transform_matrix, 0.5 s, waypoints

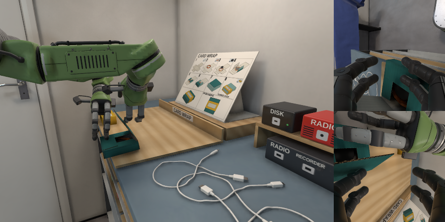R 513 -20 146, -1 78 -62, -1 62 78, 79, tips 18 -47 147, 18 48 146, -18 48 146, -18 -48 146. L 415 -36 78, -16 -75 -64, -3 66 -75, 40, tips 19 28 147, 18 -28 147, -18 -28 147, -18 28 147. Base. Camera 365 -675 308, 39 88 -27, 91 -41 -3
right matrix: -1.000 -0.006 -0.008 0.513 -0.011 0.622 0.783 -0.020 0.000 0.783 -0.622 0.146; gripper: 0.079; thumb: 0.018 -0.047 0.147; index: 0.018 0.048 0.146; middle: -0.018 0.048 0.146; ring: -0.018 -0.048 0.146
left matrix: -0.986 -0.033 -0.162 0.415 0.101 0.656 -0.748 -0.036 0.131 -0.754 -0.643 0.078; gripper: 0.040; thumb: 0.019 0.028 0.147; index: 0.018 -0.028 0.147; middle: -0.018 -0.028 0.147; ring: -0.018 0.028 0.147
base: 0.000 0.000 0.000

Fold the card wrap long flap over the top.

right matrix: -0.997 0.051 0.063 0.499 0.081 0.614 0.785 -0.020 0.002 0.787 -0.616 0.115; gripper: 0.080; thumb: 0.019 -0.049 0.146; middle: -0.018 0.047 0.146
left matrix: -0.935 0.325 0.140 0.395 0.096 0.615 -0.783 -0.034 -0.341 -0.719 -0.606 0.066; gripper: 0.041; thumb: 0.019 0.028 0.146; ring: -0.018 0.036 0.148
